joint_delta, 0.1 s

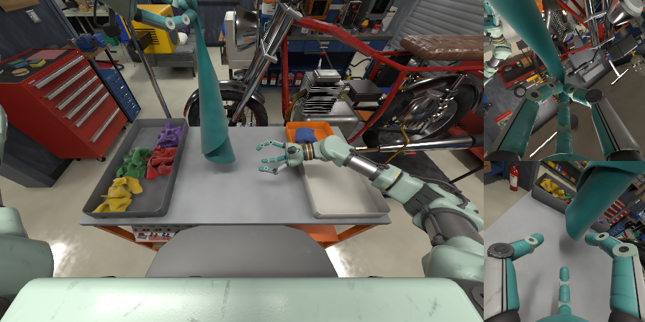R joints 48 47 -64 95 142 -52 28, 492 -80 1040, 8 94 -34, 100 -8 0, 74, tips 0 -45 147, 39 22 146, -39 23 146. L joints 93 46 -45 112 113 -79 -54, 521 105 1470, 56 -74 -37, 81 58 8, 0, tips 0 5 147, 7 -5 148, -6 -4 150. Torso joints 504. Base. Head 0 52. Camera 102 0 1532, 61 0 -79, 0 -100 0

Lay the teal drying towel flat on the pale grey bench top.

R502501500499504495501501t500499500i501500500m500500500 L502499500497505497493528t500479486i473516479m529518476 B500500500 E500500
